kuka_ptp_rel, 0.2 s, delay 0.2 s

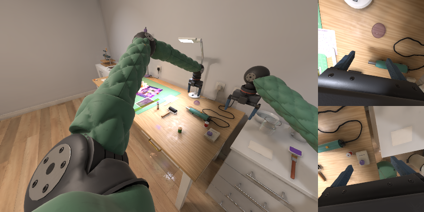R joints 74 9 -61 90 72 -116 73, 772 134 215, 0 0 -100, 0 -100 0, 110. L joints -60 140 33 71 127 -66 11, 928 511 140, -2 0 -100, 0 -100 0, 90. Torso joints 556. Camera 124 71 584, 55 62 -56, 75 -66 -1

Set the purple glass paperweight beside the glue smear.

R: PTP_REL {A1 0.03, A2 -0.05, A3 0.00, A4 0.12, A5 0.01, A6 -0.06, A7 0.13}
L: PTP_REL {A1 0.06, A2 0.80, A3 -1.12, A4 -0.31, A5 0.77, A6 0.60, A7 -0.31}
